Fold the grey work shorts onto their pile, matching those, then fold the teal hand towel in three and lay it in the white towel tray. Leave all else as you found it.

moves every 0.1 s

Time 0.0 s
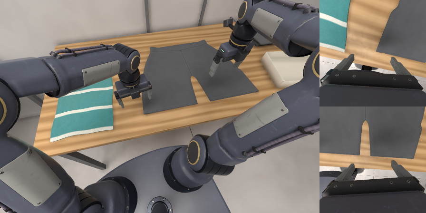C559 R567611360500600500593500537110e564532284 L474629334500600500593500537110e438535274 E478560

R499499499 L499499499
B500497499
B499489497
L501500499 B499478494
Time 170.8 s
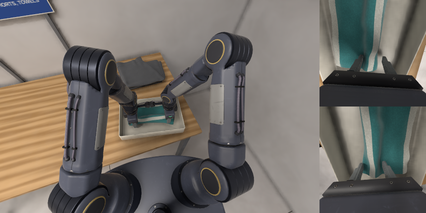C558 R511688350500600500486500599057e544561331 L463689343500600499514499401058e460558313 E492558

R500500493500500500507 L501499493500500500506
R501500493 L501500494
R501500494 L500500494
R500499495 L500500495
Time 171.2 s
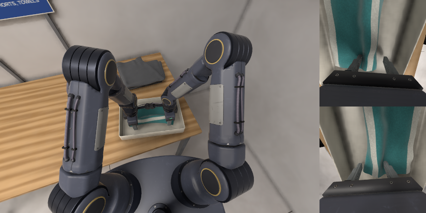C558 R511688348500600500486500599064e543560330 L464689341500600499514499401064e460557313 E492558

hold
L500499498
R500500499500500499505 L500500498500500500505
hold
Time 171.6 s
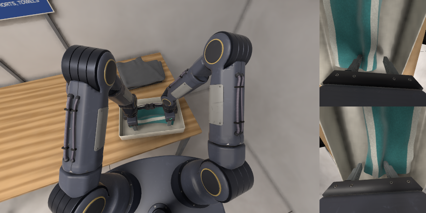C558 R511688347500600500486500599064e542560330 L464689340500600499514499401064e461557313 E492558

hold
hold
R500499499500500500497 L500499499500500500497
hold
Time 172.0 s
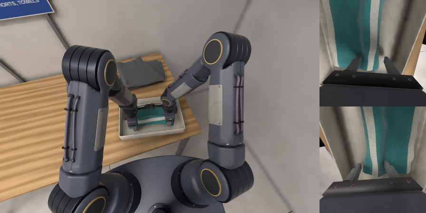C558 R511688347501600500486500599069e542560330 L464689340500600499514499401069e461557313 E492558

hold
R500500499
hold
hold
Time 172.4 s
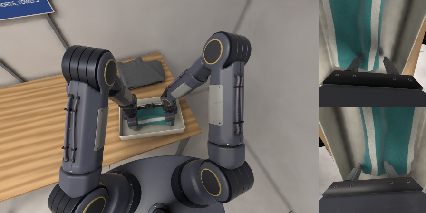C558 R511688347501600500486500599066e542560330 L464689340500600499514499401066e461557313 E492558

hold
R499498499 L500498500
R498495499 L501496500
R497492499501500501500 L502492500501500500500
R496490499 L503489501
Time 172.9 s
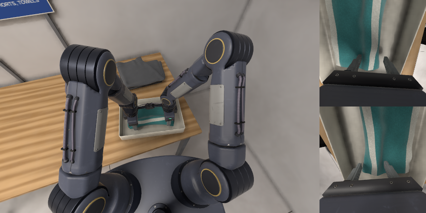C558 R510686347500600500486500599066e542559329 L464687340500600499514499401066e461556311 E492558

R496488500 L503488502
R496488502500500500503 L503488504501501500503
R497489505 L502488505
R498490507500500500495 L500489507500500500495
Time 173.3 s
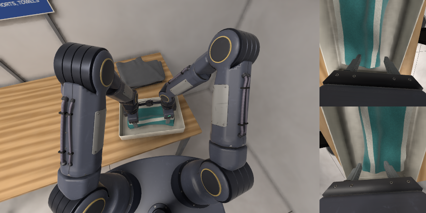C558 R509682348500600500486500599066e544557328 L465682342500600500513500401069e461553309 E492558

R498491510 L499491510
R498492512500500500491 L498493512
R498495511 L498495511
R499497506 L498497506
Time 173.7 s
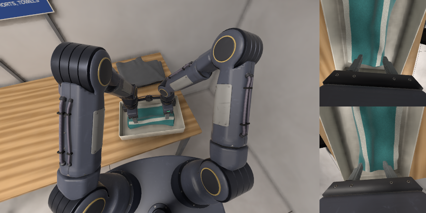C558 R508679353500600500486500599060e546557328 L465679347500600500513500401061e460552308 E492558

L499498503
R500499500 L500499500
hold
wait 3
R499499497500500500496 L500499498501500500496
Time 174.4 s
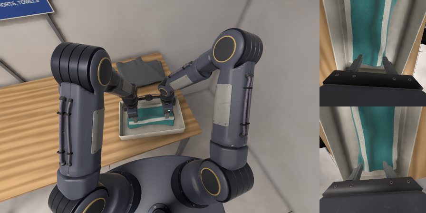C558 R508679354500600500486500599060e547557328 L465679348500600500513500401061e460552309 E492558

R498499495500500500485 L501500496501500500485
R497500493 L501500493
R496501491500500500471 L502500491500500500471
R494501489 L503501490
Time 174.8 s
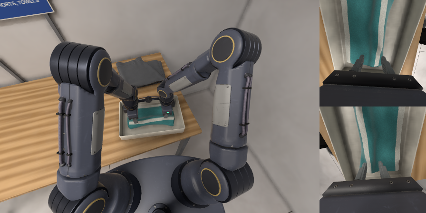C558 R507679351500600500486500599031e545556327 L465679345500600501513501401044e460552308 E492558

R494501488500500500482 L503502490500500500466
R495502489 L502502491
R496503491500500500490 L502502492500499500485
R497503494 L502502494
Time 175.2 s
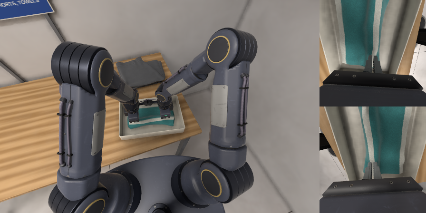C558 R505681347500600500486500599004e542556327 L467680342500600501514501401004e461551307 E492558

R498503496 L501503496
R499504498 L500505498
R500505499 L499506499
R500506500 L500506499
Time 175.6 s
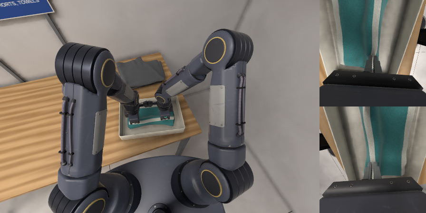C558 R504683347500600500486500599004e541557328 L467683341500600500514500401004e462553308 E492558

R500506500 L500506500
R500505500 L500505500
R500504500 L499504500
R500504501 L499503501
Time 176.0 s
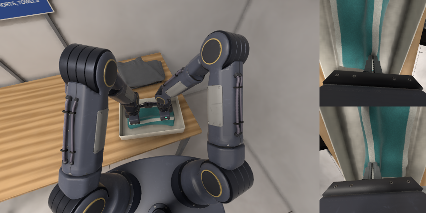C558 R504685347500600500486500599004e540558329 L466685342500600500514500401004e462554310 E492558

R499503502 L500503503
R499502504 L500503504
R499502505500500500497 L499502504
R499502504 L499502504
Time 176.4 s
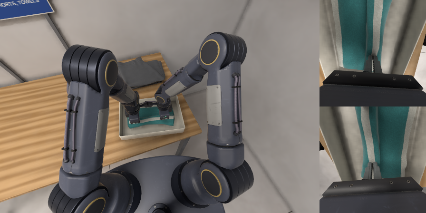C558 R504686349500600500486500599004e539560330 L466686344500600500514500401004e462556311 E492558

R499502504 L499502505
R499502504 L499502504
R499502504500500500505 L500502503
R499502503 L500502503
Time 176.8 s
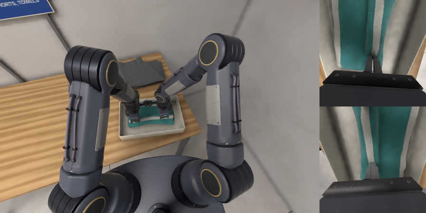C558 R504687351500600500486500599000e539562331 L466688346500600500514500401004e462557313 E492558

R500502502 L499501503e504504502
R500501502 L499501503e504503502
R500501502 L500501502e501503502
hold
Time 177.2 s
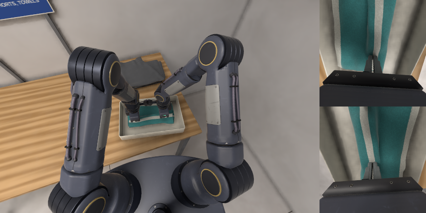C558 R503688352500600500486500599004e539563332 L466688347500600500514500401004e463558313 E492558

R500500500 L499500500
R500500500
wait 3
L500500499
L500501499
